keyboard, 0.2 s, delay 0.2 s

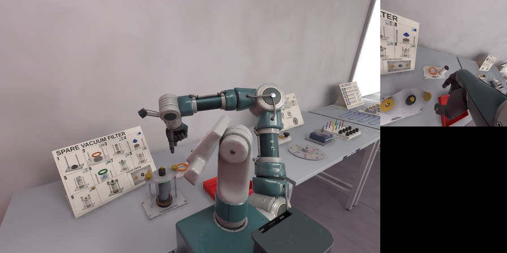R -72 372 715, 0 100 -1, 13 1 99, 28, tips 15 17 124, 15 76 125, 6 44 74, -10 40 66, -21 39 60. Base. Camera 657, -1 37 93, 100 2 0

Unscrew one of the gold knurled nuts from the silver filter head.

-
